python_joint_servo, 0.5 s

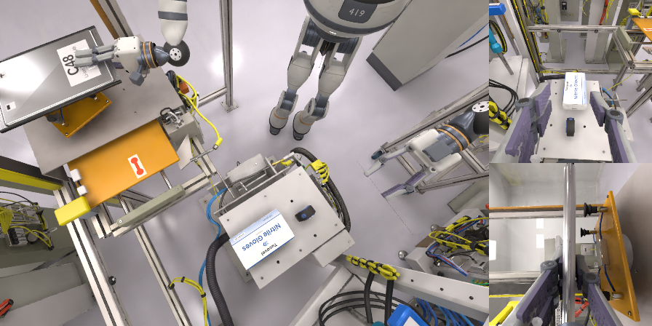R joints 134 58 10 91 14 82 53, 439 -674 417, 39 -92 0, 3 1 -100, 11. L joints 131 39 40 98 -27 1 -42, 571 112 399, 63 -58 -52, -68 -74 0, 54. Torso joints 425. Camera 753 -206 899, -29 -2 -96, -22 97 5
right.servo_j([2.337, 1.013, 0.170, 1.587, 0.242, 1.424, 0.926])
right.gripper.move(0.011)
left.servo_j([2.283, 0.674, 0.698, 1.711, -0.467, 0.023, -0.731])
left.gripper.move(0.054)
torso.move(0.425)

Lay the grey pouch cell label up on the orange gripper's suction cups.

right.servo_j([2.263, 0.997, 0.190, 1.537, 0.227, 1.436, 0.971])
right.gripper.move(0.000)
left.servo_j([2.278, 0.679, 0.702, 1.710, -0.469, 0.020, -0.733])
